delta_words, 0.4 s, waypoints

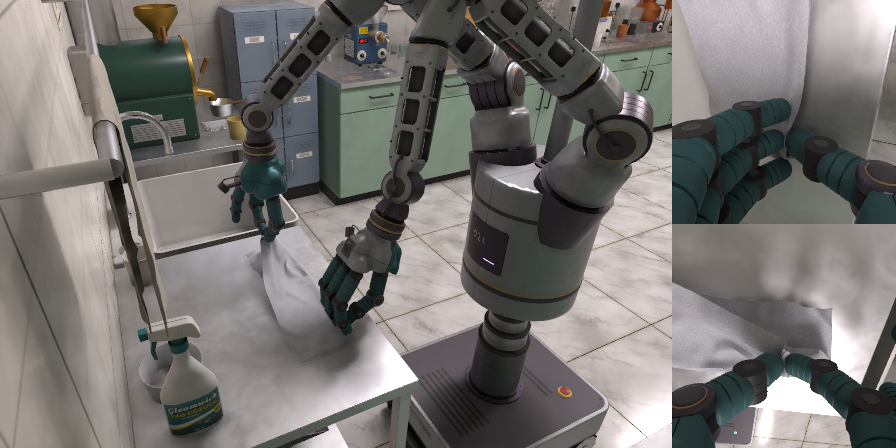R -200 723 1156, -2 100 3, -58 -3 81, 0, tips 0 -15 232, 37 124 232, 0 12 235, -37 124 232. L 14 793 880, -38 91 -18, 82 42 39, 0, tips 0 16 230, 37 -5 233, 0 -11 235, -37 -3 232. Camera 1695, 0 52 86, 100 0 0

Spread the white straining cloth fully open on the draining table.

R right 28 up 11 away 3t500510496i500500500m500482492 L right 9 down 2 away 3t500495498i500500500m500507497r500500501
